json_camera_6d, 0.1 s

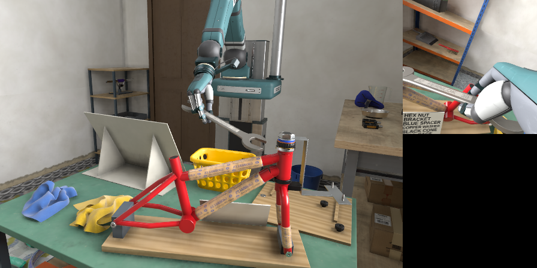R 12 -42 817, 21 98 1, -61 14 -78, 0, tips 17 38 123, 16 55 125, 6 46 63. Base. Camera 1234, 2 -97 -26
{"arm": {"position": [0.012, -0.042, 0.817], "rotation": [0.766, -0.158, -0.623, -0.608, 0.137, -0.782], "gripper": 0.000, "thumb": [0.017, 0.038, 0.123], "index": [0.016, 0.055, 0.125], "middle": [0.006, 0.046, 0.063]}, "base": [0.000, 0.000, 0.000]}

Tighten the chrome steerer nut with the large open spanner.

{"arm": {"position": [0.016, -0.044, 0.816], "rotation": [0.764, -0.169, -0.622, -0.607, 0.137, -0.783], "gripper": 0.000, "thumb": [0.018, 0.056, 0.117], "index": [0.020, 0.035, 0.117], "middle": [0.006, 0.045, 0.063]}, "base": [0.000, 0.000, 0.000]}
